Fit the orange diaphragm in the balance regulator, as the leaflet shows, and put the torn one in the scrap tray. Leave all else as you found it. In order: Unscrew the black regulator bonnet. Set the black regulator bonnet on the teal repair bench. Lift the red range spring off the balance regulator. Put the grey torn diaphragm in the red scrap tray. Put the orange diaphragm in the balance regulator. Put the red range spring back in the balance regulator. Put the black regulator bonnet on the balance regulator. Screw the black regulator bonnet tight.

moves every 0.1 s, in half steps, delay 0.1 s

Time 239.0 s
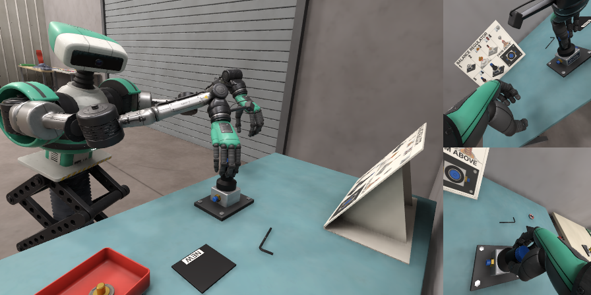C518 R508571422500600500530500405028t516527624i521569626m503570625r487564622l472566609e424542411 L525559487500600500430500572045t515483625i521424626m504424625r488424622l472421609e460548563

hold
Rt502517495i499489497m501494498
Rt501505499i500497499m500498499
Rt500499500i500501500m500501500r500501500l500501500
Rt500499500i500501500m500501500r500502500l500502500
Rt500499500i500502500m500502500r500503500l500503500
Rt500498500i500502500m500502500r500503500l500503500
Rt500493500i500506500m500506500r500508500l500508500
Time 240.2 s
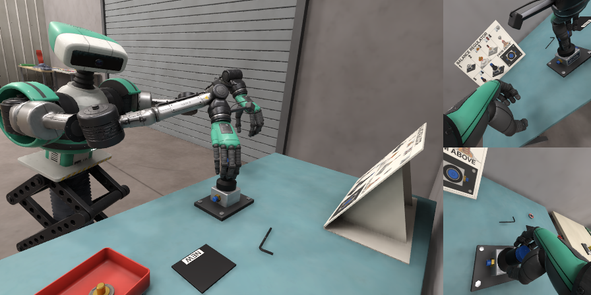C518 R508572422500600500530500404047t515516624i522578626m503579625r487576622l472579610e424542411 L525559487500600500430500572045t515483625i521424626m504424625r488424622l472421609e460548563

R500498500500492500500e496494490
R498498499500484500500i499499500
R498500499502474501500
R498500499502466501500
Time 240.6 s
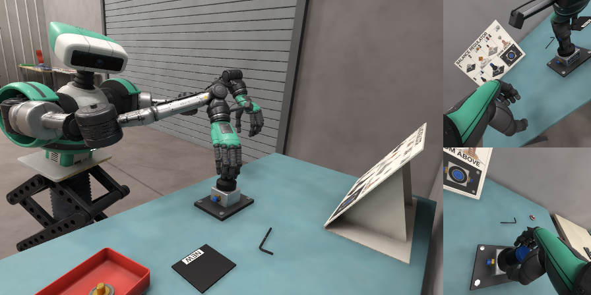C518 R508571422500600500536500407049t515515624i521579626m504578625r487578622l472580609e423542409 L525559487500600500430500572045t515483625i521424626m504424625r488424622l472421609e460549563

R498498499500464500500
R499498502500464500500
R499498502500464500500
R497500501500464500500
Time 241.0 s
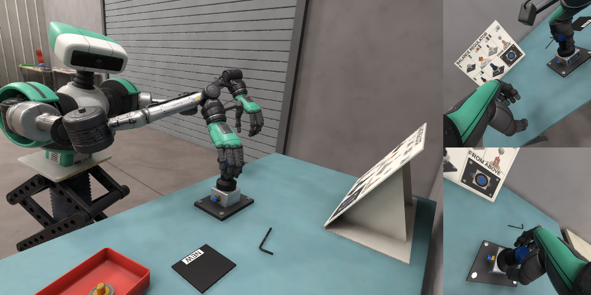C518 R508571422500600500559500419048t515515624i521578626m504578625r487578622l472580609e420543402 L525559487500600500430500572045t515483625i521424626m504424625r488424622l472421609e460549563

R498500499500464500500
R498500499500462500500e480502470
R498498499503462499500
R499498502503464499500
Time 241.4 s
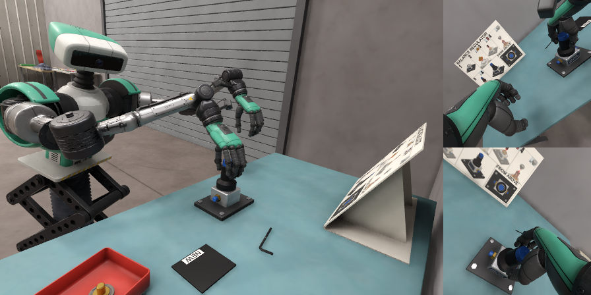C518 R508572422500600499579500438048t515515624i521578626m504578625r487578622l472580609e416545396 L525559487500600500430500572045t515483625i521424626m504424625r488424622l472421609e460549563

R499498502500464500500
R497498501500464500500
R498500499500464500500
R498500499500464500500
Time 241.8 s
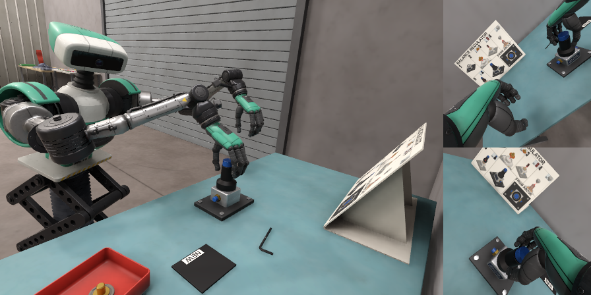C518 R508571422500600500593500462048t515515624i521578626m504578625r487578622l472580609e413546391 L525559487500600500430500572045t515483625i521424626m504424625r488424622l472421609e460548563

R498498499500464500500
R498498499502464501500
R498500499502464501500e489502489
R498500499501464498500
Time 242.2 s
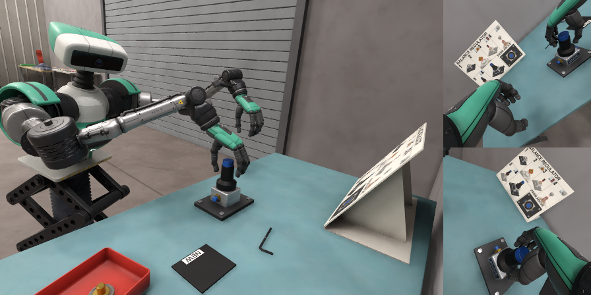C518 R507571422500600500599500489048t515515624i521578626m504578625r487578622l472580609e410548388 L525559487500600500430500572045t515483625i521424626m504424625r488424622l472421609e460548563

R498498499501464498500
R498500499500464500500
R500500500500464500500
R499500502500464500500
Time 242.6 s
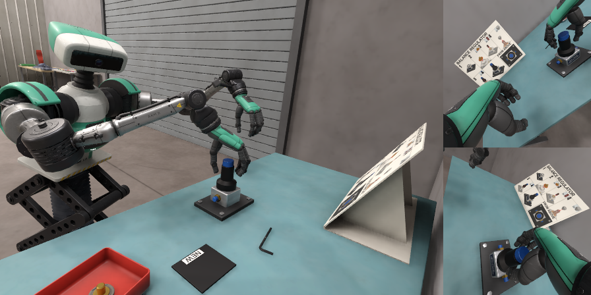C518 R507571422500600500599500517048t515515624i521578626m504578625r487578622l472580609e409549387 L525559487500600500430500572045t515483625i521424626m504424625r488424622l472421609e460548563

R498498499500464500500
R498498499500464500500
R498498499502464501500
R498500499502464501500
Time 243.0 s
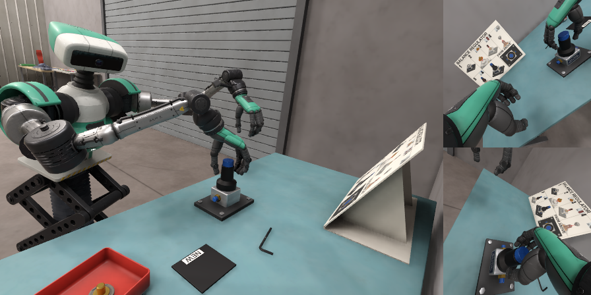C518 R507571422500600500590500543048t515515624i521578626m504578625r487578622l472580609e410550388 L525559487500600500430500572045t515483625i521424626m504424625r488424622l472421609e460548563

R500500500500464500500
R500500500500464500500
R498498499500464500500
R498498499500464500500
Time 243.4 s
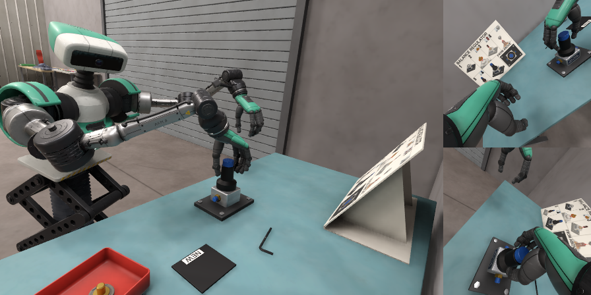C518 R507571422500600500575500566048t515515624i521578626m504578625r487578622l472580609e413550391 L525559487500600500430500572045t515483625i521424626m504424625r488424622l472421609e460548563

R498498499500464500500
R500498500500464500500
R500498500498472499500
R500498500498480499500
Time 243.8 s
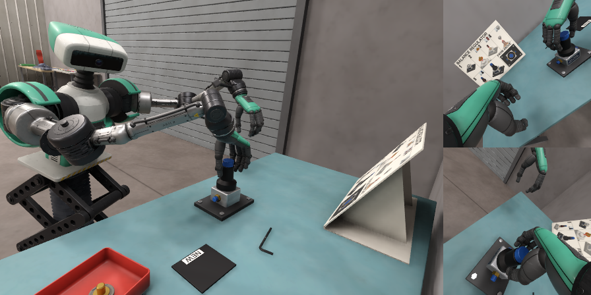C518 R507571422500600500554500584048t515515624i521578626m504578625r487578622l472580609e417548397 L525559487500600500430500572045t515483625i521424626m504424625r488424622l472421609e460548563

R498498499500490500500
hold
R500500500
Rt500504501i500496500m500497501r500496500l500497500
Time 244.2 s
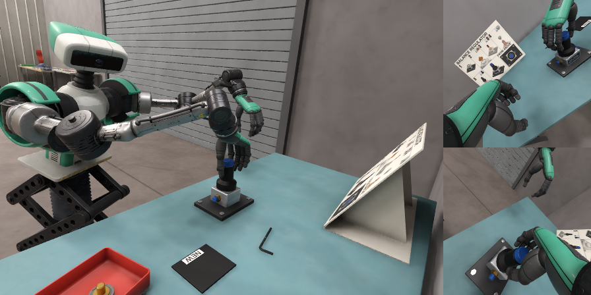C518 R507571422500600500546500589048t515515624i521578626m504578625r487578622l472580609e419546400 L525559487500600500430500572045t515483625i521424626m504424625r488424622l472421609e460548563

Rt500509501i500491500m500492501r500491500l500492500
Rt500502500i500497500m500498500r500494500l500494500
Rt501512498i500493499m500497499r500494500l500494500
Rt500503500i500496500m500496500l500498500
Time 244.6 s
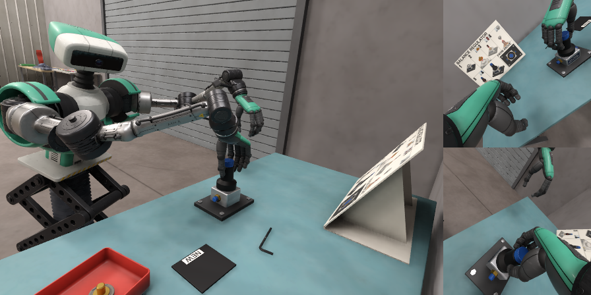C518 R507571422500600500547500588037t515521625i521572626m504573626r487572622l472574609e419546400 L525559487500600500430500572045t515483625i521424626m504424625r488424622l472421609e460548563

Rt499500500i500495500m500495500r500496500l500496500
Rt500497500i500501500m500495500
Rt501511498i500494499m500498499r500496500l500495500
Rt502527493i500487496m500495498
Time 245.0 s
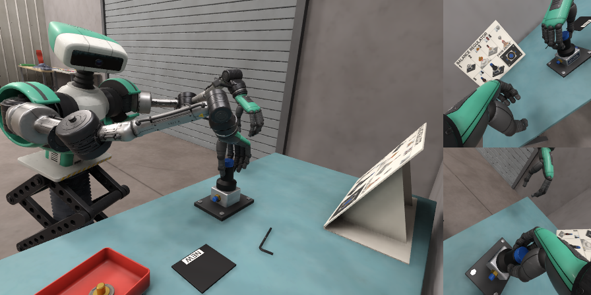C518 R507571422500600500547500588034t515521624i521569626m504569626r487568622l472570609e419546400 L525559487500600500430500572045t515483625i521424626m504424625r488424622l472421609e460548563

Rt502529491i500485496m500494497
R500498500500502500500
R500498500500508500500t503527491i499485495m500492497
R499500502500516500500t503528490i499483495m500491497e486504477
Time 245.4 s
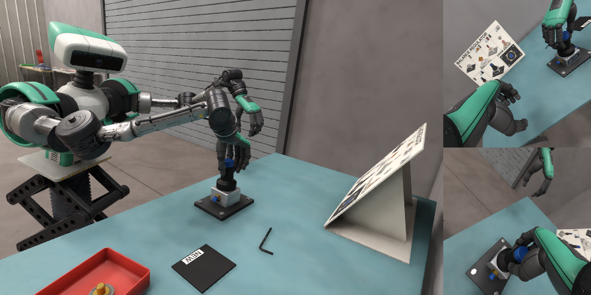C518 R507571421500600500547500588029t515525624i522568625m504570625r487565622l472567609e419546400 L524559487500600500430500572045t515483625i521424626m504424625r488424622l472421609e460548563

R501500503500526500500t503531489i499482494m500490497
R501500503500534500500
R501500503500536500500t503529490i499483495m501491497
R501500503500538500500t503528490i499484495m501492497
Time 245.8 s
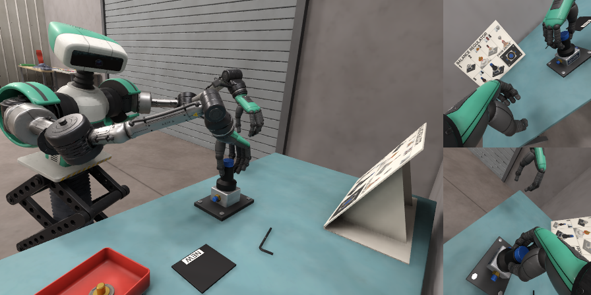C518 R507571421500600500562500578028t515525624i522568625m504569625r487565622l472567609e415548394 L524559487500600500430500572045t515483625i521424626m504424625r488424622l472421609e460549563

R501500503501538498500t503525492i498486496m501493498
R501500503501536498500t503523493i498487496
R501500503500536500500t503522493m500494498
R501500503500536500500t503521494i499488497
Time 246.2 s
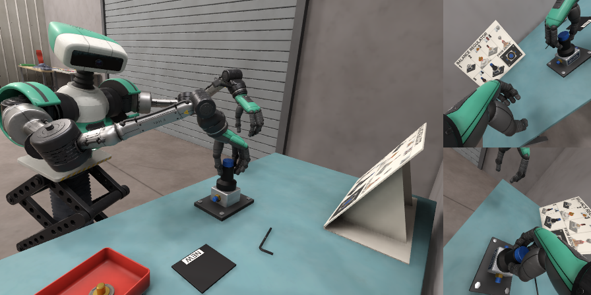C518 R507571422500600500581500558029t515525624i521568625m504569625r487565622l472567609e411550389 L524559487500600500430500572045t515483625i521424626m504424625r488424622l472421609e460549563

R502500501500536500500
R502500501500538500500t503523493i500487496
R502500501500538500500
R501500503500536500500t503525493i500486496m501493498e497488497
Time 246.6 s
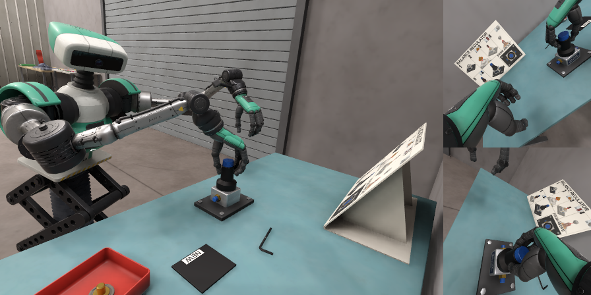C518 R507571422500600500594500534029t515525624i521568625m504569625r487565622l472567609e409550387 L524559487500600500430500572045t515483625i521424626m504424625r488424622l472421609e460549563

R501500503499536502500t504527491i499485495m501492497
R502500501499538502500i499484495
R501500503498538499500
R501500503498536499500
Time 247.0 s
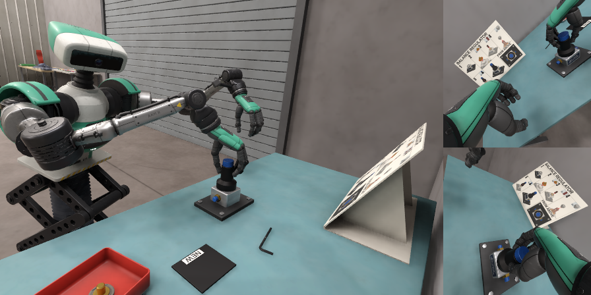C518 R507571422500600501600500506029t514525624i521568625m504569625r487565622l472567609e409548387 L524559487500600500430500572045t515483625i521424626m504424625r488424622l472421609e460548563

R501500503500536500500t505528490
R502500501500538500500
R501500503499538502500
R501500503499536502500
